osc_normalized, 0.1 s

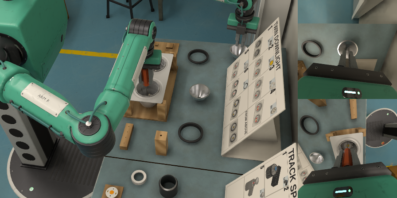R 491 -60 944, -1 -1 -100, -100 -4 1, 25. L 806 251 881, 0 0 -100, 98 -17 0, 9. Base. Camera 738 -957 1868, -18 65 -74, 98 19 -6

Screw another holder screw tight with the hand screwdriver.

[0.000, -0.001, 0.009, 0.000, 0.000, 0.000, 1.00, 0.000, 0.000, 0.000, 0.000, 0.000, 0.000, 0.82, 0.000, 0.000, 0.000]
